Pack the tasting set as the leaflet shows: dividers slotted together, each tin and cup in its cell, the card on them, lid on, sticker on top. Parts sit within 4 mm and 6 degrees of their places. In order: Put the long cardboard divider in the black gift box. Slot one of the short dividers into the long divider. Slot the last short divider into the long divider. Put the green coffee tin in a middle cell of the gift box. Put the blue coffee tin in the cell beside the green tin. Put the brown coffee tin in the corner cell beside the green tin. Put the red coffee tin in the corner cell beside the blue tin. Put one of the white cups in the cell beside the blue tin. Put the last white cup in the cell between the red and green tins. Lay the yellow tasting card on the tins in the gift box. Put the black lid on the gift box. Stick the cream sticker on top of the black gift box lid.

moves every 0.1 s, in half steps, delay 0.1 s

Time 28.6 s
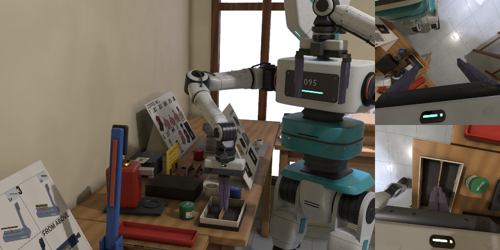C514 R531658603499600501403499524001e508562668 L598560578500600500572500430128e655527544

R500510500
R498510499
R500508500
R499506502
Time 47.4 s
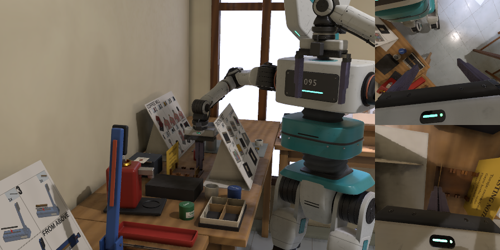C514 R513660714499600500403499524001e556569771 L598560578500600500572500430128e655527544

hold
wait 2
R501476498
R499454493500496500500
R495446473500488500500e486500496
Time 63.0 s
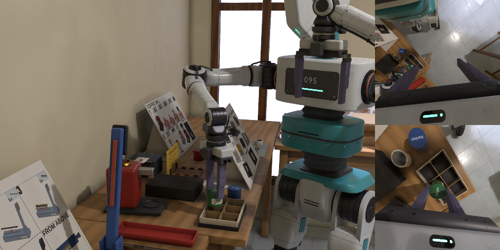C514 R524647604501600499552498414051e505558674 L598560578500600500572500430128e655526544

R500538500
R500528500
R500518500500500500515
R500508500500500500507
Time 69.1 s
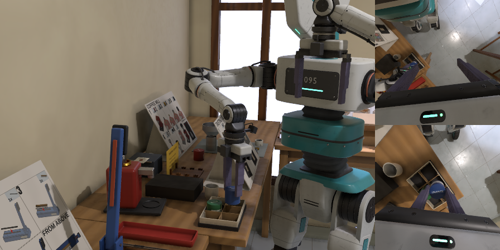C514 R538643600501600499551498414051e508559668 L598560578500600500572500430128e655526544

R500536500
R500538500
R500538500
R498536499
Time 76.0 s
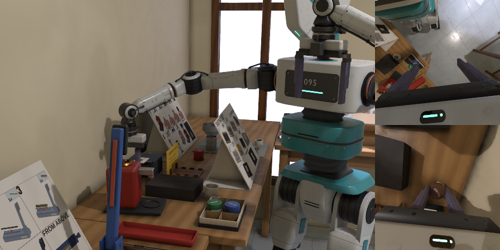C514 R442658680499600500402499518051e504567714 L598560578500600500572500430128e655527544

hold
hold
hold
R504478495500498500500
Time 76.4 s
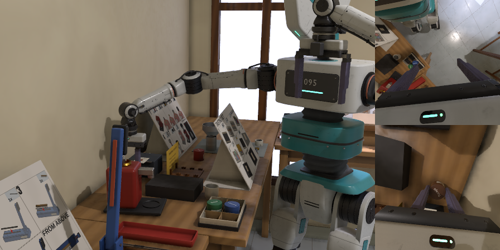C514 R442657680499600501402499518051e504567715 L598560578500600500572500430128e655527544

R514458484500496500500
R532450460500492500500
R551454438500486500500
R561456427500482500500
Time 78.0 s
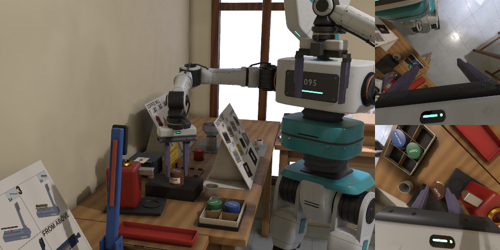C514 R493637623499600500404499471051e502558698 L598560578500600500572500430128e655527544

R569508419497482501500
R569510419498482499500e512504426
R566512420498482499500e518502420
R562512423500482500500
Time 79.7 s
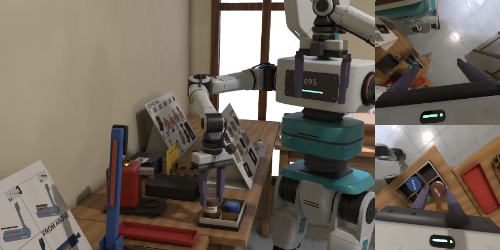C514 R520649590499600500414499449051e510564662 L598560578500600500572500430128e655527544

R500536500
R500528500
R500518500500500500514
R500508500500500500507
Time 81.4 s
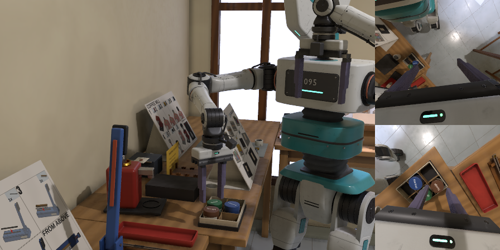C514 R520643590499600499414499449058e510563663 L598560578500600500572500430128e655527544

hold
hold
hold
B501500496
B503500486
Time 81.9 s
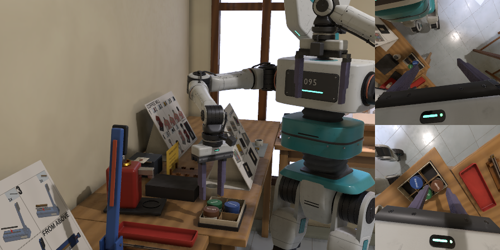C514 R520642590499600499414499449058e510562663 L598560578500600500572500430128e655527544

B506500472
R497502503 B509500458
L497500501 B512499446
L497500501 B514499437
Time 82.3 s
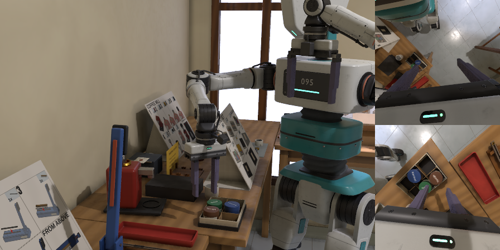C514 R513642597499600500410499456058e508562671 L590560579500600500566500425128e644527541

R499500502 B515499432
B515499430
B515499431
L500500502 B514499435
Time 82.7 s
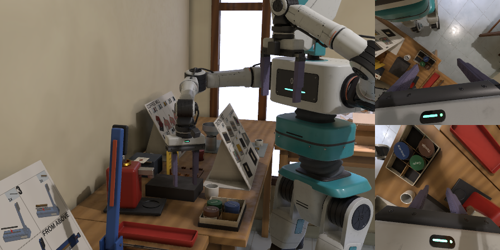C514 R496642619499600500403499475058e507562692 L568560586500600500549500413128e613527537

B512499444
B510500455
B507500467
R502500496 L502500496 B504500481
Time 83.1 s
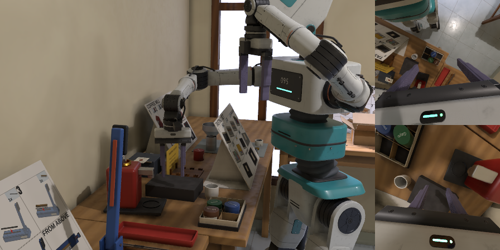C514 R486642640499600500400499492058e510562710 L551560595500600500533499406128e586527539

L502500498
hold
hold
hold
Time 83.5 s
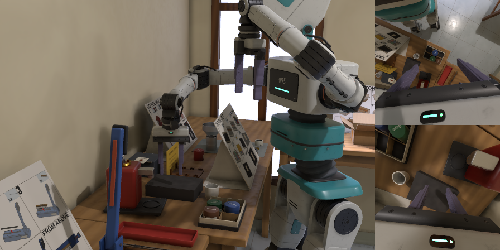C514 R485642644499600500400499496058e511562713 L548560596500600500530500405128e582527539

L500500500
hold
hold
hold
R505500524500500500517 L487516491e508502494
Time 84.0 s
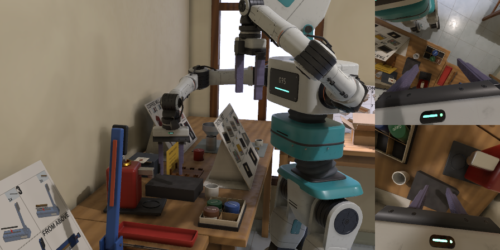C514 R485642644499600500400499496058e511562713 L548560596500600500530500405128e582527539

R513502549 L471536478e515502487
R518502573 L458554466e521502483
R521500589 L447566457e523502483
R524502599500498500500 L445570453e511516485
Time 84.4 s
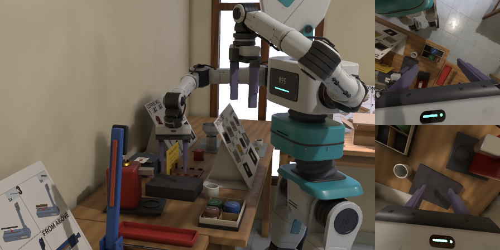C514 R487642654498600500400498496075e512561723 L542567592500600500530500405128e585528537

R524504601 L445570455e499530486
R524504601 L443572455
R524504601 L445572457
R524504599502498498500 L447572457
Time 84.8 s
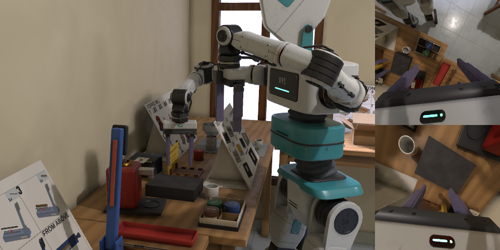C514 R492642676498600499400498495075e519560745 L530583581501600500530500405128e585533534

R524504599 L450568459
R524504597 L460550468
R526504597 L473530480
R524502597 L485512489
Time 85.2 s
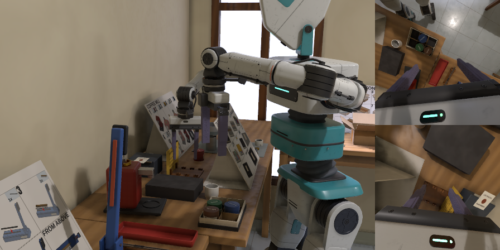C514 R497643698498600500400498494075e531560763 L520598573501600500530500405128e582541533

R522500599 L496504496
R522500599
R522500597500498500500
R522502597
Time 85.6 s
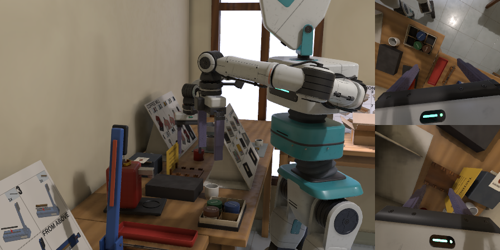C514 R502644717498600500400498494075e548560777 L518599571500600500530500405128e581542533

R524502597
R524502599502500498500
R526504599e575500518
R525506595502498500500e569502514
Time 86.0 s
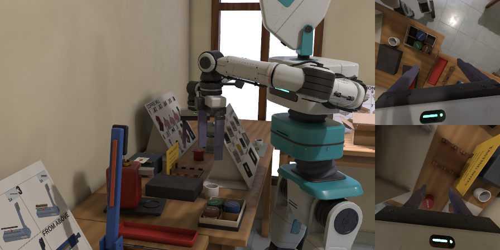C514 R507644741498600499400498493075e566560785 L518599571500600500530500405128e581542533

R521508585e557502509
R513516557e530500502
R506524528e508500500
R501516510e498502498
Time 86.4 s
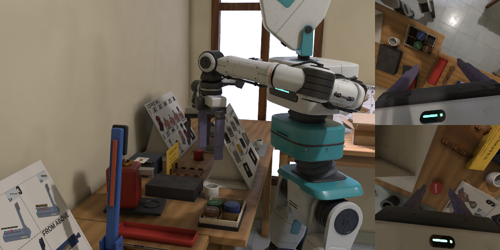C514 R512646759498600500400498492075e579560787 L518599571500600500530500405128e581542533

hold
R500500500
hold
hold
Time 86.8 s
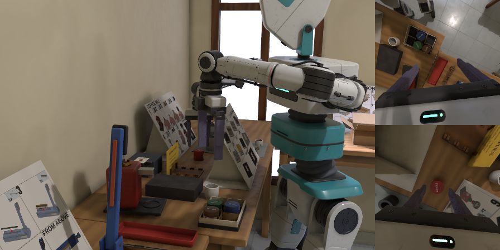C514 R512648760498600500400498492075e579560787 L518599571500600500530500405128e581542533

R500520498
R500540498
R500542500
R500534502
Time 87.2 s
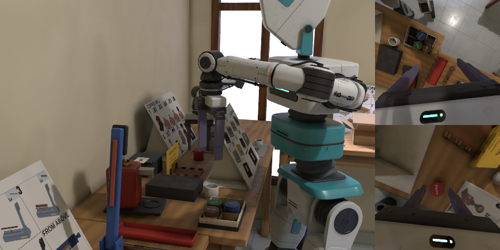C514 R512654760499600500400499491075e577560787 L518599571500600500530500405128e581542533

R500518500
R500506500
hold
R500500500500500500470
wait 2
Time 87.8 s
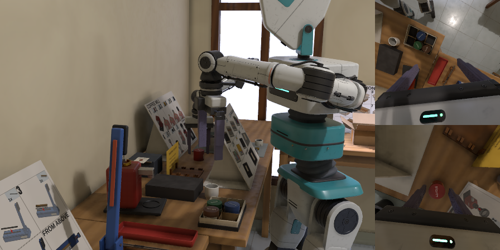C514 R512657760498600500400498492075e575560787 L518599571500600500530500405128e581542533

hold
hold
hold
hold
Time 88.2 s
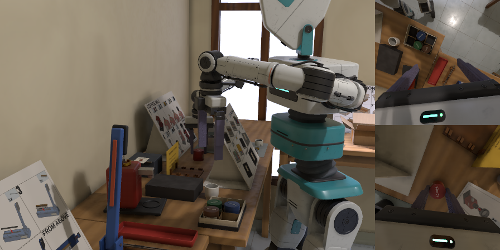C514 R512657760498600500400499492051e575560787 L518599571500600500530500405128e581542533

hold
R500498500500500500493
hold
R500500500
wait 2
R498476496
R497452490
R496436470504496504500
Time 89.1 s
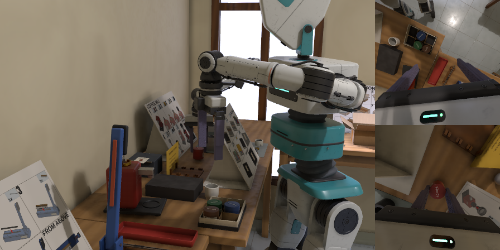C514 R511654759498600500400498492051e576560787 L518599571500600500530500405128e581542533

R495428452507494510500
R495418444507494512500e502506498
R497414440507494510500e490508499
R494414438507494510500
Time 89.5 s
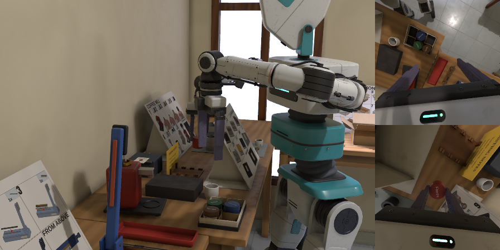C514 R511637749491599505401491487051e578560787 L518599571500600500530500405128e581542533

R494418438507494510500
R495418440507492510500
R495418442507492512500
R495420442507494512500
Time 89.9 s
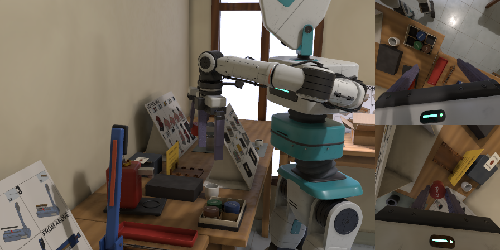C514 R510618736482598509403484481051e571560786 L518599571500600500530500405128e581542533

R494420438509494510500
R494420434507492510500
R494424432507492510500
R496436422505492510500e415460451
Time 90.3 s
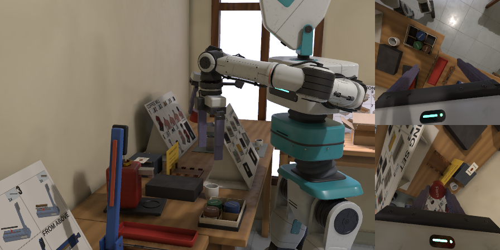C514 R509600722473595513406477475051e556556781 L518599571500600500530500405128e581542533

R497450410500492508500
R500470402498492504500
R504488396496492502500
R510498391492492502500e440458425
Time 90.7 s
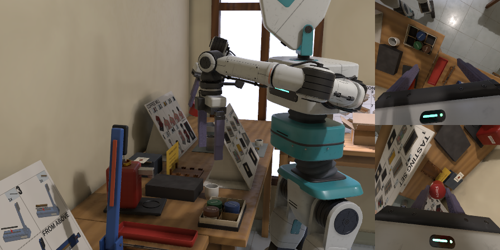C514 R509591701468594513409473470051e537547767 L518599571500600499530500405128e581542534

R516500391492492502500e449452423
R520500393492492502500e453462417
R522502395492492500500e457474414
R528504398492490498500e463480414
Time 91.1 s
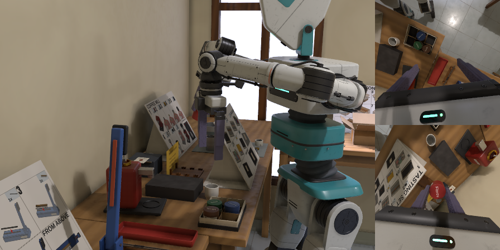C514 R512591678465594507411469466051e524538749 L518599571500600499530500405128e581542534

R532510400492490498500e469484412
R537524404494492496500e471496412
R537540410496492492500e477504413
R535556420497492488500e480520423
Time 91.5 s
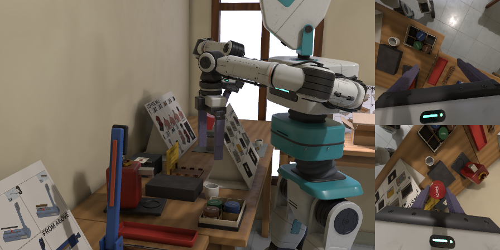C514 R520595656467595501413470461051e516535728 L518599571500600500530500405128e581542534

R536568430497492486500e482534431
R534576434499492484500
R534578434499492484500
R534578436499494484500
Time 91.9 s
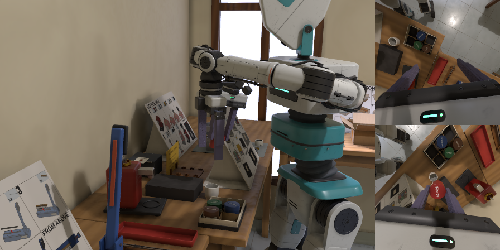C514 R528610640478598500412480457051e513541711 L518599571500600499530500405128e581542533

R534576438499494484500
R534576438499492484500
R536578436499492484500
R534578438499494486500
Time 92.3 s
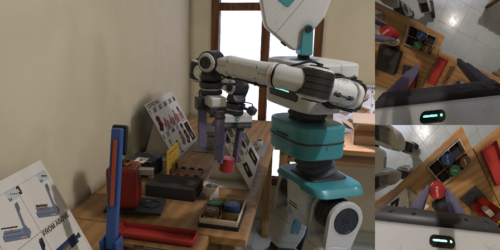C514 R536627626490600500413491452051e512552696 L518599571500600499530500405128e581542533

R529570442499494488500
R518556461500496492500
R507540482498498496500
R502520494498498498500
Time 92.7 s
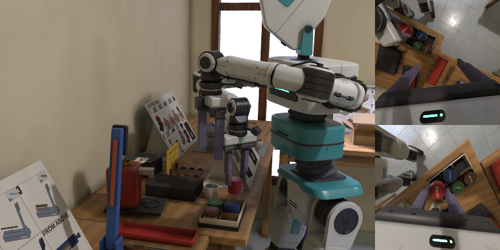C514 R542641615498600500414499449051e515563684 L518599571500600500530500405128e581542533

R500506500
R500500500
hold
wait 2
R498514502
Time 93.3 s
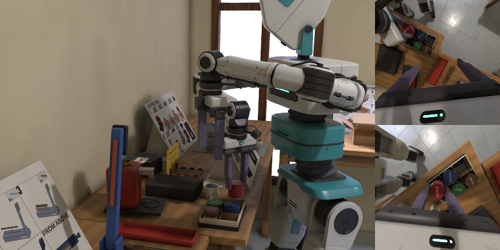C514 R542643615499600499414499448051e515564684 L518599571500600500530500405128e581542533

R498528504
R498534504
R498536502
R500540502
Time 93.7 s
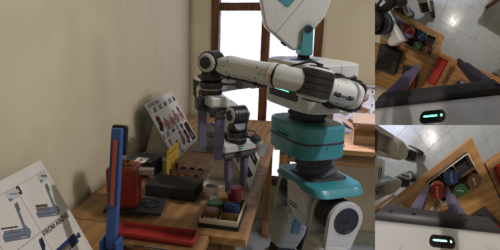C514 R541648616499600499414499448051e515567684 L518599571500600500530500405128e581542533

R500538502
R500528500
R500518500500500500515
R500508500500500500507
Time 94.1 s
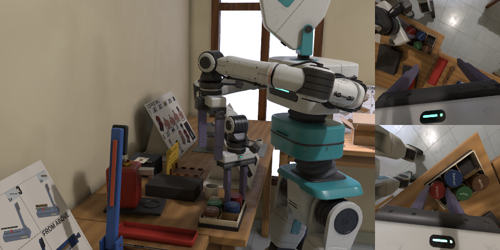C514 R541656616499600500414499448051e516571684 L518599571500600500530500405128e581542533

R500502498
hold
hold
hold
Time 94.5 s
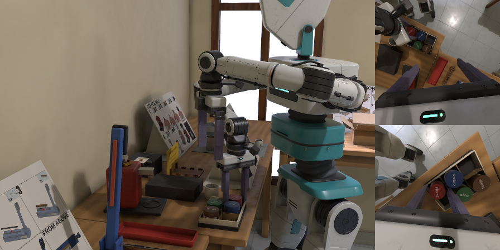C514 R541657616499600500414499448060e516572684 L518599571500600500530500405128e581542533

hold
hold
R498478502
R494456504
R475454513
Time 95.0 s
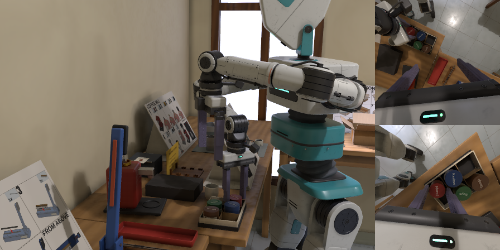C514 R541653616499600499414499448058e516571684 L518599571500600500530500405128e581542533

R453462527
R434472542
R423480553
R417482555
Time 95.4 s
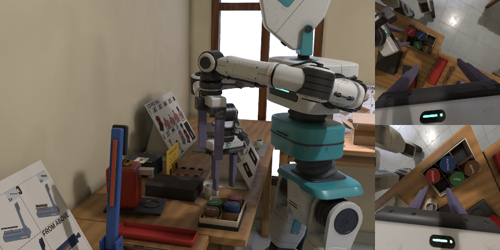C514 R530646623499600499414499448058e513566693 L518599571500600500530500405128e581542533

R417484553 L500502504500502500460
R415484553 L501514520500508500460
R413484553 L504528540500516500460
R415484553 L506540562500526500500
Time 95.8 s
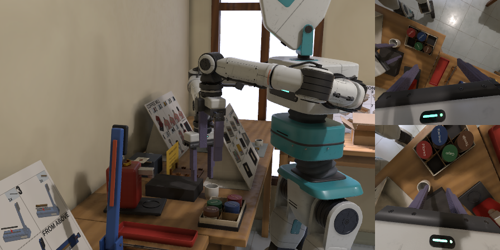C514 R511642635499600499414499448058e511563707 L518601574500600500526500403128e581542534

R417484551 L504550576500532500460e467510524
R417484549 L505552584500534500476
R417484549 L507552588500534500500
R415484551 L507554586500534500500
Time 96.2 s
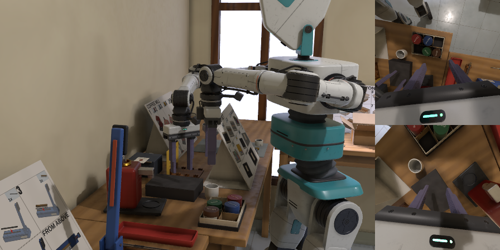C514 R492638646499600499414499448058e511561717 L519612591500600499502499400074e574545539

R415484551 L505556582502536500500
R417484549 L505556586502536502500
R424484542 L507556590502534502500
R444488533 L509556588500534500500
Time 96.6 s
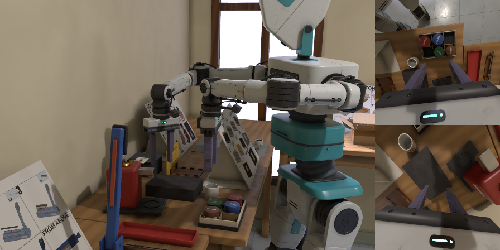C514 R473635657500600499414499448058e511560721 L520625610500600499475499403074e564550548

R463492524 L507554586500534500500
R481498513 L507554584502534500500
L507554582502534500500
L507552580500534502500
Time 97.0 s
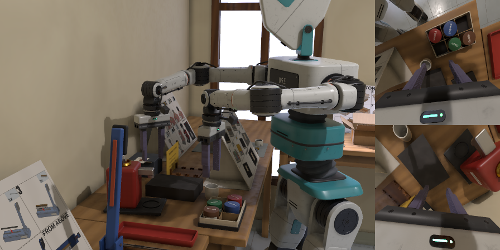C514 R466633661499600499414499448058e511559721 L522637629500600500451500413074e555557562

R500500500 L506550574500530502500
L505544548502520502500
L503536522
L500520504500502500500
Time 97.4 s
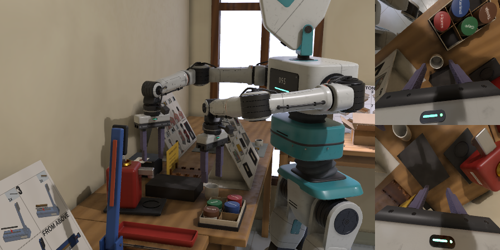C514 R466633661499600499414499448058e511559721 L523647642500600500435499424074e550564574

hold
L500500500
hold
hold
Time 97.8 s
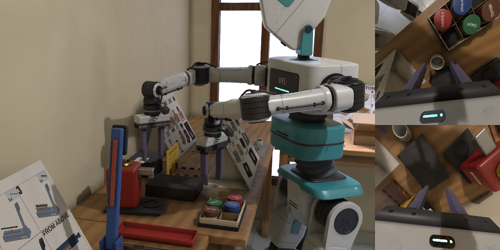C514 R466633661499600500414499448058e511559721 L523649642500600499435499424074e550565576

hold
L500518502
L500536502
L500540502
L500534502
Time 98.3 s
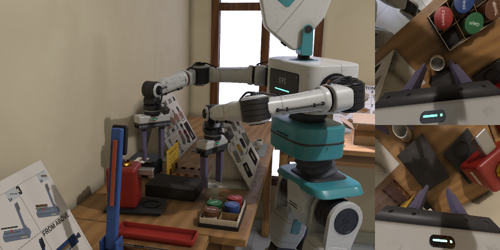C514 R466633661499600500414499448058e511559721 L523653643500600499435499424074e550568576

L498520500
hold
hold
L502498500502500500470
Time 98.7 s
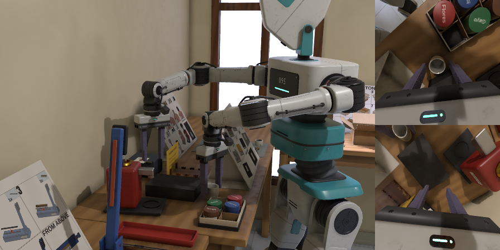C514 R466633661499600500414499448058e511559721 L523658643500600499435499424074e550570577

hold
L500500500
hold
hold
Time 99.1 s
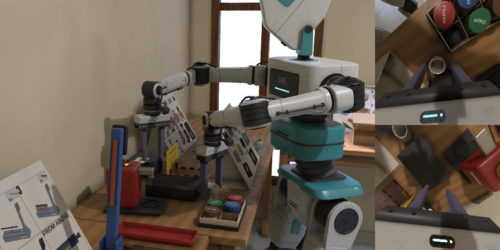C514 R466633661499600500414499448058e511559721 L523657643500600500435500424068e551570576

hold
hold
L500500500500500500492
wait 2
L502478496500496500500
L503456490500490500500
